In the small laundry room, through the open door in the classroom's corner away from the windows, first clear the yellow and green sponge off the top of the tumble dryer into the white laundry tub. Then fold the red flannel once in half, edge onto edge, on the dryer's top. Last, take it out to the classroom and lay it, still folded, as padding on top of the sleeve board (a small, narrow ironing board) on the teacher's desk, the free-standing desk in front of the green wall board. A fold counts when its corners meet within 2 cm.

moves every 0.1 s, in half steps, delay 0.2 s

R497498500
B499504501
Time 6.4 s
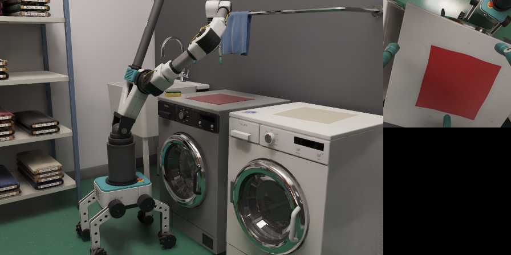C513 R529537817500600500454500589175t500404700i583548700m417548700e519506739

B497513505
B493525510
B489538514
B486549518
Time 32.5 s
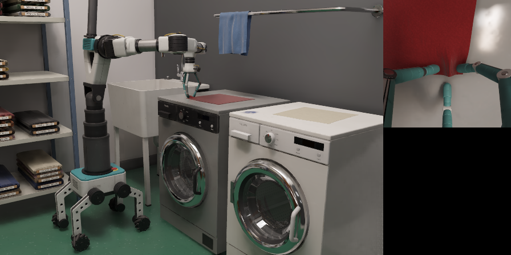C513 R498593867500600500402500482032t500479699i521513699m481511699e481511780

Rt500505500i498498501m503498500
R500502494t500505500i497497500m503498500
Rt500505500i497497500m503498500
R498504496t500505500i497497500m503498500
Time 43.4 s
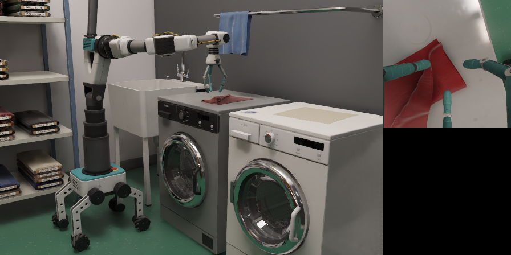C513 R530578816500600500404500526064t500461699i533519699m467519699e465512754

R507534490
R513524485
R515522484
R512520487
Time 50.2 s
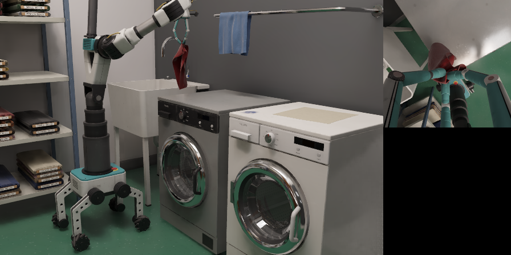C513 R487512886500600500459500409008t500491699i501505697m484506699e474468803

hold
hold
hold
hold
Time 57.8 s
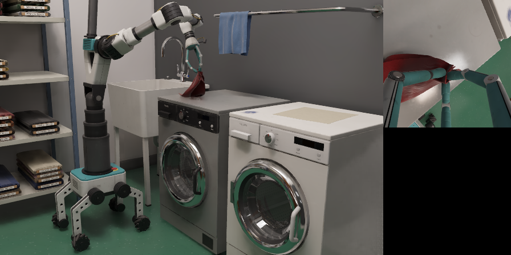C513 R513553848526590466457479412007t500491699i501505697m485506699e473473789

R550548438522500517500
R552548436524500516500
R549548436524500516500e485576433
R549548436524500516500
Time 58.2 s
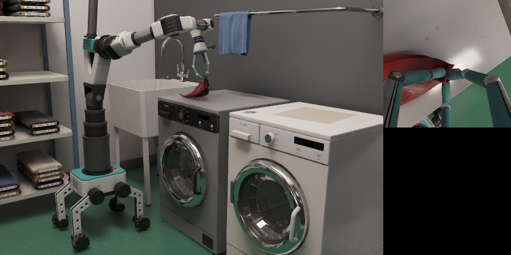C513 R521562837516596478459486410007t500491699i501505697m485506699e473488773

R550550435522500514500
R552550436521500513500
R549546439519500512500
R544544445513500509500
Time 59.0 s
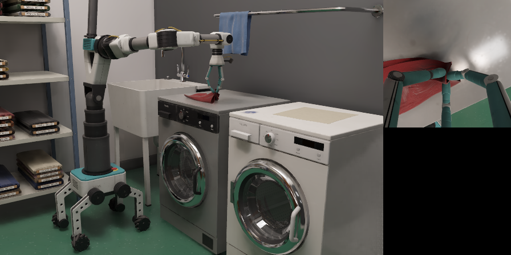C513 R537579818500600500460500408007t500491699i501504697m485507699e469505759

R499544499500500500500
R493538505
R493530505
R495518503
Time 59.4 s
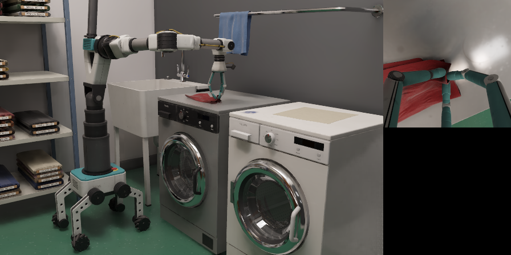C513 R539588816500600500460500408007t500491699i501505697m485507699e469508759

hold
hold
hold
R500504500
R501504499t500502499i502497500m507498498
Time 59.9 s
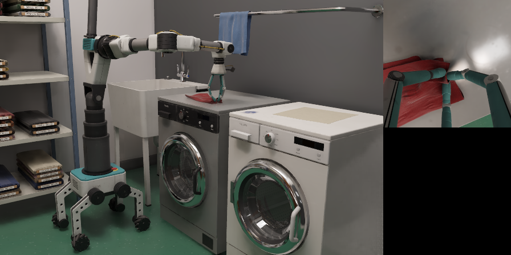C513 R538591817500600501460501408007t500491699i501505697m485507699e469508759

R503504500t500492500i513503501m499502499
R503502500t500485501i520507502m493505500
R503498500t500485501i518508502m492505501
Rt500489501i509505501
R501498501t500494500
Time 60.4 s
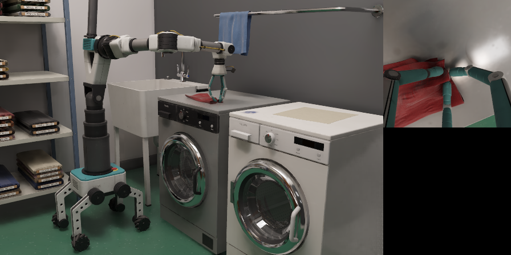C513 R539592816500600500460500408022t500482699i513508699m483509699e470509760

R501498501t500499500
R503498500t500502500
R503498500t500504499i495498499m505497499
Rt500507498i490494497m511494497
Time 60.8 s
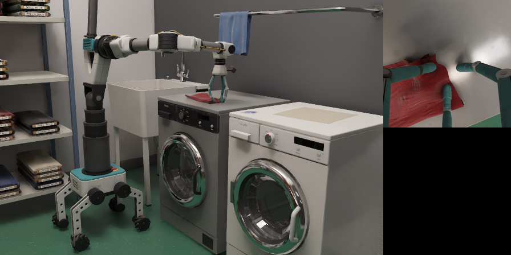C513 R540592816500600500460500408040t500472700i522512700m478513700e470508760

Rt500507498i490494497m511493497
Ri495497499m505497499
Rt500501501i500500501
Rm499501501
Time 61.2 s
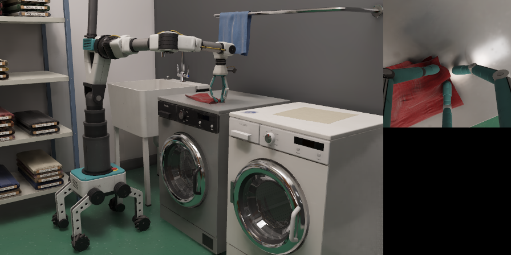C513 R541592816500600500460500408021t500479698i513507697m487508697e471508761

Ri501501501
R497498500t500498500i502502501m498501501
R499502499t500492500i509506501m491505501
R500504500t500485501i517510501m483510501
R501502501t500485501i517509501m483510501
R501500501t500488501m486508501
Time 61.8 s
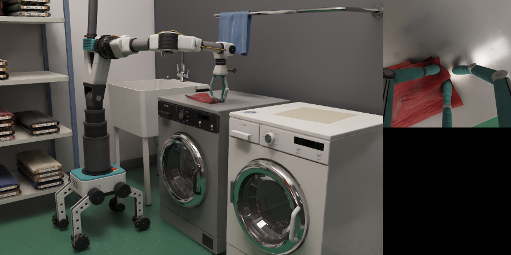C513 R541592816500600500460501408028t500477699i516510699m484509699e471508761

R501500501t500492500m490506500
R501500501t500494500m492505500
R503500503m493504501
Rt500495501m494504501
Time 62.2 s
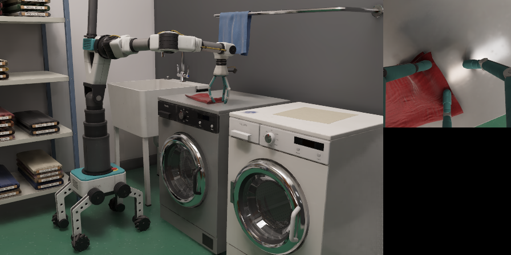C513 R542592816500600501460501408062t500462699i533519700m468518699e471508761

R503500503
R501500501t500498500i498499499m498501500
R501500501t500505499i492496498m507496499
R501500501t500511498i486492497m514492498
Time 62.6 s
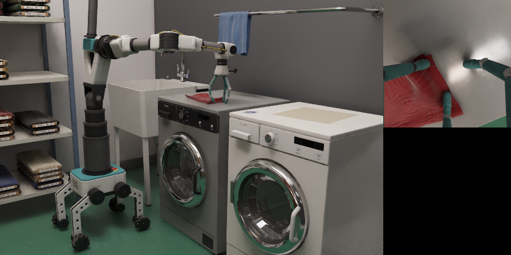C513 R543592817500600501460501408067t500459699i533519700m465520699e472508762

R503500503t500515498i484491497m519489497
Ri490494499m511493499
R503498503t500506500i496498500m505497500
Rt500503501i500500501m501500501
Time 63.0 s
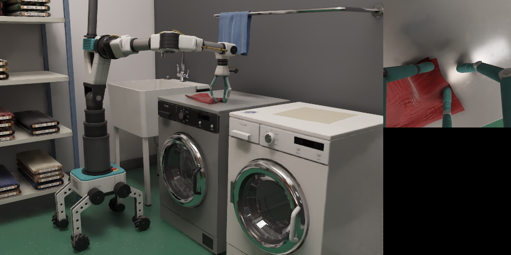C513 R544592817500600501460501408039t500471697i519511697m477513697e472508763

Rt500501501i501501501m500501501
Rt500500501i501501501m499501501
Ri501501501
Rm499501501
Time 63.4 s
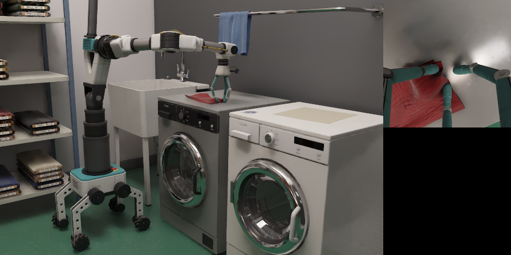C513 R544592817500600501460501408030t500477698i517510698m481511698e472508764

Rt500499501i501500501
R497496500i501500501m499501501
R497480500i502501501m498501501
R497460500t500498501i504502501m497501501
R492436503500498500500t500497501i505503501m497501501
R485418508t500498500
R470404519500494500500i502501500m499501500
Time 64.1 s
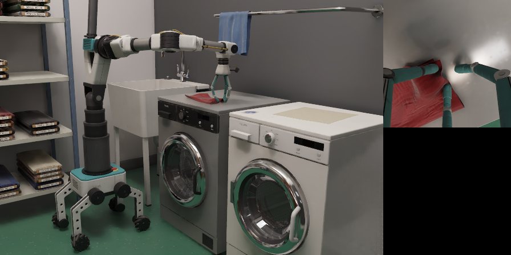C513 R545590817500600500460501408035t500476699i519511699m479512699e472507763

R456396528499492501500
R443388537499488501500
R436384539499486501500
R434388540500486500500
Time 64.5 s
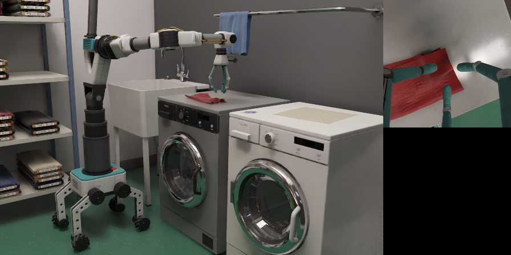C513 R541576819500600501463501407040t500474699i523513700m477513699e471505762

R438396536500488500500
R451416531499490501500
R463436523499492501500
R477464514
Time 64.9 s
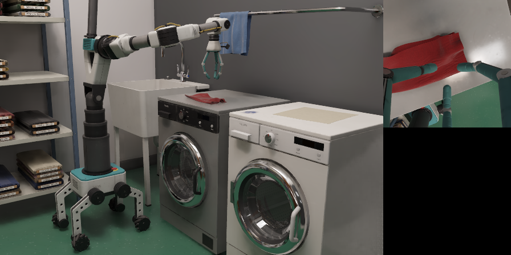C513 R531557826501600501470501405040t500474699i523513700m477513699e470501761

hold
R494494500
hold
hold
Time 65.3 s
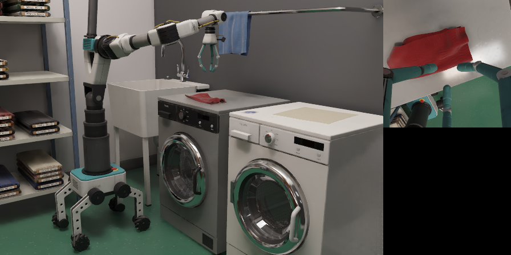C513 R526549829500600500474500404040t500474699i523513700m477513699e470498763

R497500500500506500500t500494500i505503500m495503500e499498499
R499502501500514500500t500489500i510506500m490506500e497498497
R499506501500524500500t500485500i513508500m487508500
R499510501500534500500t500484500i514508500m486508500
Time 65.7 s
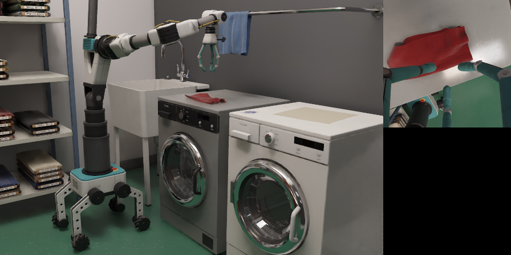C513 R526549829500600500472500404048t500469699i526515700m474515699e470498763

R500514503500542500500t500484500i514508500m486508500
R501516501500546500500t500484500i515508500m485508500
R501516501500546500500t500488500i511506500m489506500
R500516500500546500500
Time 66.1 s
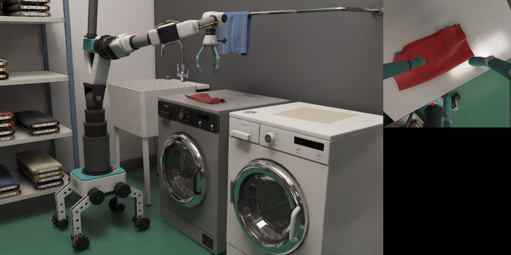C513 R527551829500600500453500412090t500448700i544526700m456526700e470498763

R499516501501548499500
R499516501501548499500
R500516503500548500500e500500500
R501516501500548500500
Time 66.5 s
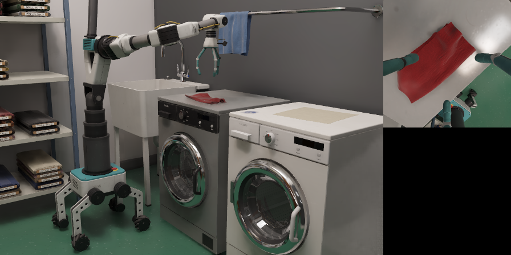C513 R527555829500600500430500428109t500439700i553530700m447530700e470499763

R501516501500548500500
R501516501500548500500
R500516500500546500500
R499516501499546499500
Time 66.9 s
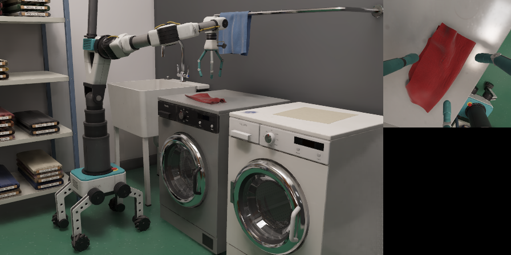C513 R528558830500600501413500451109t500439700i553530700m447530700e470499762

R499516501499546499500
R500516503500548500500
R501516501500548500500
R501516501500548500500
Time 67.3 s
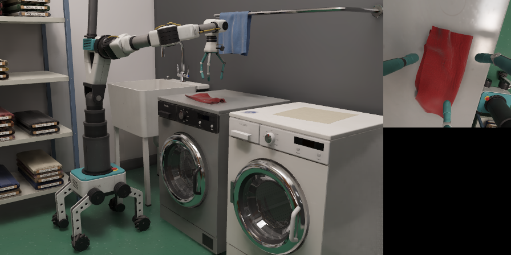C513 R528561830500600500403500476109t500439700i553530700m447530700e470500762

R500516500500548500500
R501516501500546500500
R501514501501544499500e500500500
R500514503499540499500
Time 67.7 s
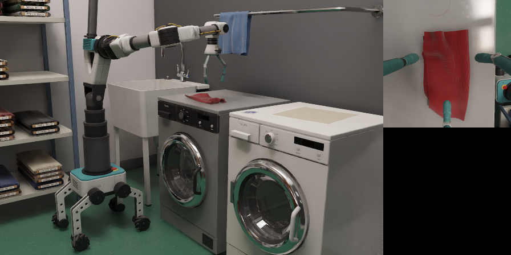C513 R529565830500600500400500505109t500439700i553530700m447530700e471501763

R499510501499534499500
R499506501500524500500
R497502500500514500500
hold
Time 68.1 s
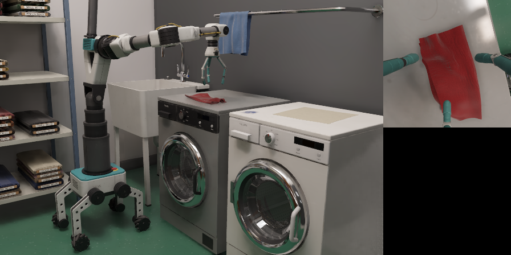C513 R530567830500600500404500528109t500439700i553530700m447530700e471501763

hold
hold
hold
R493510507501496499500t500505500i497498500m504498500
R487524518501492499500
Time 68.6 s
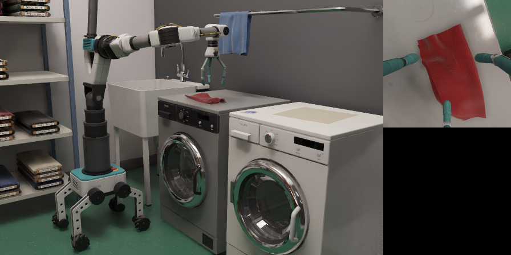C513 R530568830500600500405500532109t500439700i553530700m447530700e471501763

R477546528500486500500t500505500i496498500m504498500
R471560538500480500500t500505500i496498500m504498500
R468570541500478500500i496498500
R470570540500480500500t500503500i496498500m505497500
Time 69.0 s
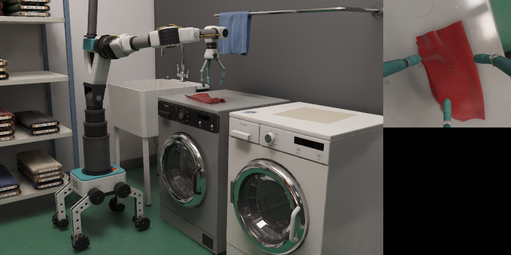C513 R528571832500600500404500528100t500444700i550528700m451528700e471502763

R476560530500484500500t500511499i487493499m514492499
R484548521500490500500t500500499i499500500m499500500
R489538512501494499500t500496500m495503500
R493532507501496499500
